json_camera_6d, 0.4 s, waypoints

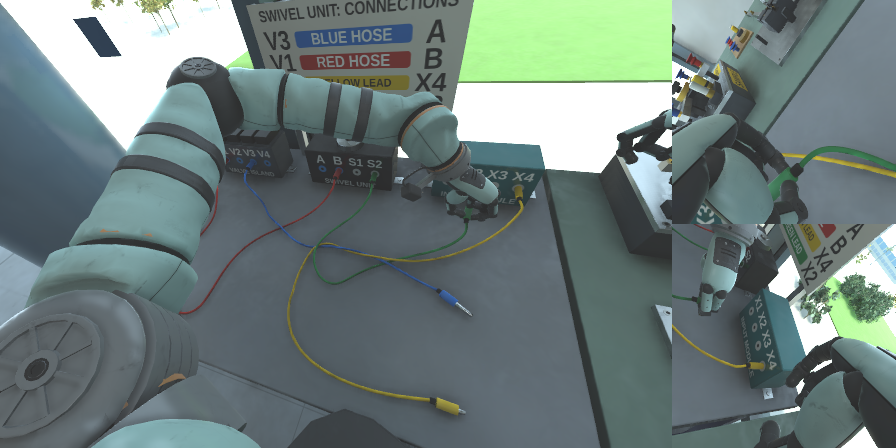R 402 -64 344, 14 64 75, -43 -65 63, 23, tips 14 15 91, 14 64 92, 6 37 62. L 238 -11 484, 17 55 81, -93 -18 31, 0, tips 14 -29 89, 16 -46 91, 6 -37 53. Base. Head 36 39. Camera 456, -14 -64 -75
{"right": {"position": [0.402, -0.064, 0.344], "rotation": [-0.893, 0.409, -0.188, -0.429, -0.647, 0.630], "gripper": 0.023, "thumb": [0.014, 0.015, 0.091], "index": [0.014, 0.064, 0.092], "middle": [0.006, 0.037, 0.062]}, "left": {"position": [0.238, -0.011, 0.484], "rotation": [-0.318, 0.813, -0.487, -0.933, -0.176, 0.314], "gripper": 0.000, "thumb": [0.014, -0.029, 0.089], "index": [0.016, -0.046, 0.091], "middle": [0.006, -0.037, 0.053]}, "base": [0.000, 0.000, 0.000], "head": [0.630, 0.674]}

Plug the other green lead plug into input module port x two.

{"right": {"position": [0.402, -0.064, 0.344], "rotation": [-0.889, 0.417, -0.189, -0.436, -0.642, 0.631], "gripper": 0.023, "thumb": [0.014, 0.015, 0.091], "index": [0.013, 0.064, 0.091], "middle": [0.006, 0.037, 0.062]}, "left": {"position": [0.253, -0.008, 0.511], "rotation": [-0.308, 0.819, -0.484, -0.935, -0.166, 0.313], "gripper": 0.000, "thumb": [0.018, -0.047, 0.078], "index": [0.021, -0.027, 0.076], "middle": [0.006, -0.037, 0.054]}, "base": [0.000, -0.001, -0.001], "head": [0.627, 0.674]}
